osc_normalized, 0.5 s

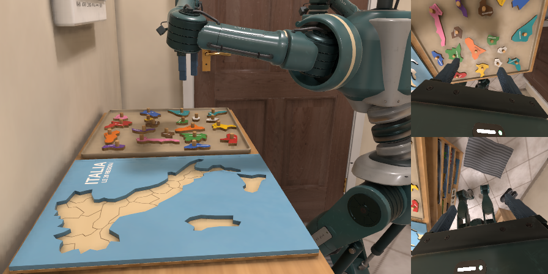R 331 -120 241, 0 0 -100, 0 -100 0, 110. L 463 320 185, 0 0 -100, 58 -82 0, 86. Base. Camera -531 973 375, 77 -55 -32, -59 -81 0

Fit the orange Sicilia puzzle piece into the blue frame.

[0.000, 0.000, 0.000, 0.000, 0.000, 0.000, -1.00, -0.079, 0.015, -0.516, 0.005, 0.001, 0.344, 0.20, 0.000, 0.000, 0.000]
